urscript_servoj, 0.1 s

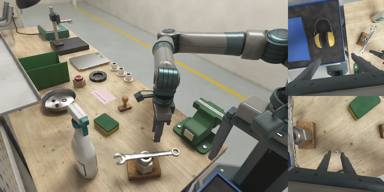R joints 72 61 -75 111 81 -92 84, 550 -374 37, 0 0 -100, -59 -81 0, 40. L joints 97 4 -75 74 93 -107 72, 631 -63 253, 0 0 -100, 0 -100 0, 128. Torso joints 740. Camera 937 -59 597, -55 -58 -61, -76 64 8
servoj([1.2535, 1.0699, -1.3036, 1.9295, 1.4196, -1.6058, 1.4676]) # right
rq_move(175) # right
servoj([1.6961, 0.0631, -1.3123, 1.2959, 1.6202, -1.8599, 1.2570]) # left
rq_move(0) # left
set_torso([0.740])

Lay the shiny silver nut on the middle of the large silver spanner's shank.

servoj([1.2244, 1.0707, -1.3125, 1.9227, 1.3960, -1.5760, 1.4678]) # right
